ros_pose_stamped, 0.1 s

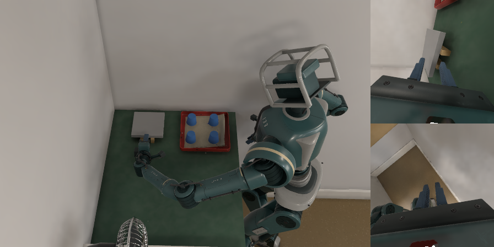R 230 -252 713, 50 0 -87, 0 -100 0, 16. L 634 97 884, 39 -88 -29, -12 27 -96, 38. Base. Camera -50 1151 2421, 28 -60 -75, -90 -43 1
right_pose: {position: {x: 0.2304, y: -0.2519, z: 0.7135}, orientation: {x: -0.966, y: 0.002, z: -0.258, w: 0.001}}
right_gripper: {position: 0.0162}
left_pose: {position: {x: 0.6342, y: 0.0974, z: 0.8845}, orientation: {x: -0.166, y: 0.786, z: -0.583, w: 0.122}}
left_gripper: {position: 0.0381}
base: {forward: 0.0000, left: 0.0000, turn_left: 0.000}

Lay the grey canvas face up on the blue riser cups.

right_pose: {position: {x: 0.2304, y: -0.2519, z: 0.7131}, orientation: {x: -0.966, y: 0.002, z: -0.258, w: 0.001}}
left_pose: {position: {x: 0.6353, y: 0.0954, z: 0.8815}, orientation: {x: -0.167, y: 0.786, z: -0.583, w: 0.122}}
left_gripper: {position: 0.0375}
base: {forward: -0.0003, left: 0.0000, turn_left: 0.000}
